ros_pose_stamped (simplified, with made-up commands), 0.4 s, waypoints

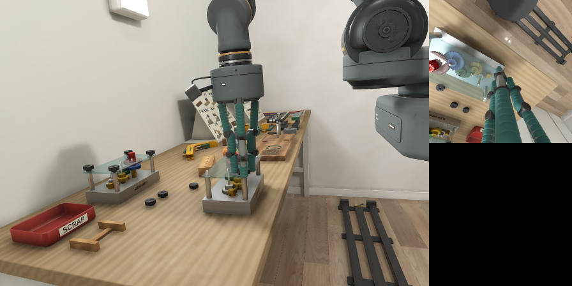R 417 99 899, -1 0 -100, -98 22 1, 25. Base. Camera 268 638 1062, 35 -92 -19, -94 -34 -8
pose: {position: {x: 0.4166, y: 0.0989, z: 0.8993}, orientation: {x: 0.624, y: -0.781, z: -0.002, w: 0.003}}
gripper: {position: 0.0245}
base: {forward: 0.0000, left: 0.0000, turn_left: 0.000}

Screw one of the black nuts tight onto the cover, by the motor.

pose: {position: {x: 0.4166, y: 0.0989, z: 0.9103}, orientation: {x: 0.628, y: -0.778, z: -0.002, w: 0.003}}
gripper: {position: 0.0347}
